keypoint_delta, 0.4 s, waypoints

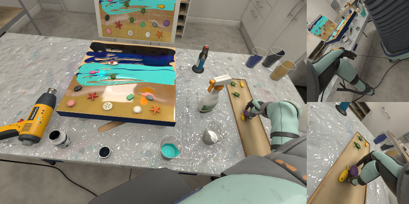R 477 592 353, 0 100 0, 25 0 97, 26, tips 13 12 105, 12 66 106, 5 36 63. L -563 510 -91, 6 100 -5, -66 0 -75, 81, tips 13 16 100, 18 -95 101, 3 -95 102. Base. Head -25 50. Camera 611, 4 83 56, 100 -5 0

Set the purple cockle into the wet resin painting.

R502500499505500508497500493t500505500i500494500m500500500 L500500500t500500500i500500500 B500500500 E501500
